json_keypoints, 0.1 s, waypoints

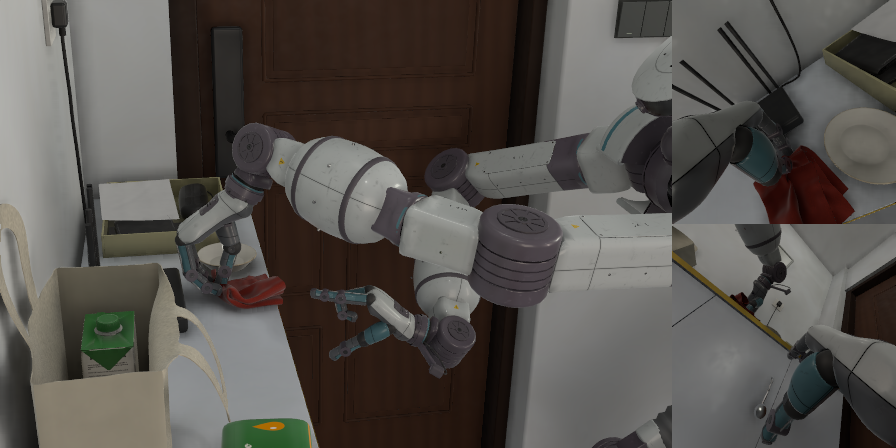R 739 -214 804, 95 -17 -27, 27 -5 96, 83, tips 21 -12 152, 22 128 153, 8 54 97. L 966 -59 984, -12 0 -99, -99 -3 12, 0, tips 23 -48 151, 32 -65 154, 5 -57 152. Camera 1044 1404 1679, -18 -91 -37, -98 19 1
{"right": {"points": [625.6, -193.6, 836.9, 725.4, -211.9, 755.0, 752.9, -216.8, 853.7], "thumb": [21.3, -12.1, 152.4], "index": [22.1, 127.8, 153.4], "middle": [8.4, 53.9, 97.0]}, "left": {"points": [980.8, -59.1, 1103.0, 956.4, -59.5, 985.1, 976.2, -58.9, 982.7], "thumb": [23.0, -48.0, 151.2], "index": [32.4, -65.2, 153.6], "middle": [5.0, -56.7, 152.3]}}

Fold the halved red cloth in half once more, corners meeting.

{"right": {"points": [625.7, -193.2, 838.4, 724.5, -210.9, 754.6, 753.4, -216.0, 854.5], "thumb": [21.3, -14.0, 152.3], "index": [21.8, 129.4, 153.1], "middle": [8.4, 54.0, 93.0]}, "left": {"points": [980.8, -58.5, 1103.5, 956.0, -58.9, 985.7, 975.8, -58.2, 983.2], "thumb": [24.9, -73.8, 140.0], "index": [29.0, -46.8, 144.4], "middle": [6.7, -49.7, 148.1]}}
